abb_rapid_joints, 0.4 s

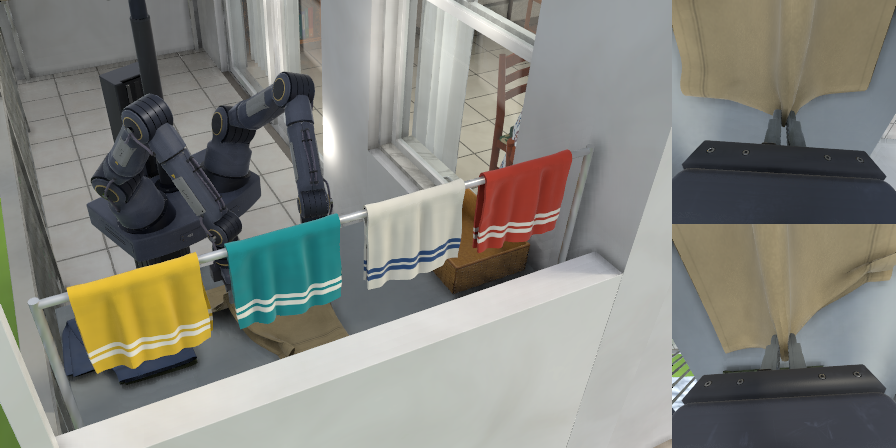R joints -23 44 -20 105 -11 36 127, 455 -151 902, -1 -1 -100, 94 -34 0, 11. L joints -14 55 1 82 -27 51 -78, 537 75 902, 0 0 -100, -94 35 0, 7. Torso joints 569. Base. Camera 1578 -907 2143, -56 57 -60, 72 70 0
T_ROB_R: MoveAbsJ [-22.6,44.1,-20.1,104.9,-10.9,36.1,126.7], vmax, fine, tool0;
T_ROB_R: g_MoveTo 10.5;
T_ROB_L: MoveAbsJ [-13.5,55.4,1.1,82.0,-26.6,50.8,-77.5], vmax, fine, tool0;
T_ROB_L: g_MoveTo 7.1;
Set_torso [569.0];
Set_base [0.0,0.0,0.0];

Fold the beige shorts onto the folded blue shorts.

T_ROB_R: MoveAbsJ [-25.3,38.1,-21.2,103.9,-11.1,43.2,126.5], vmax, fine, tool0;
T_ROB_R: g_MoveTo 5.6;
T_ROB_L: MoveAbsJ [-14.6,50.7,2.5,81.0,-25.4,56.1,-78.3], vmax, fine, tool0;
T_ROB_L: g_MoveTo 5.2;
